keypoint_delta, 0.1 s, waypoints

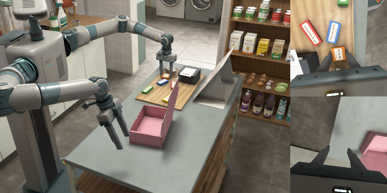R -103 811 974, 33 94 -11, 29 0 96, 75. L 128 967 1836, 0 100 0, -91 0 41, 54. Base. Camera 992, -1 52 85, 100 1 0

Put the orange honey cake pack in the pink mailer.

R500500499 L500479500508499496489500504 B500500500
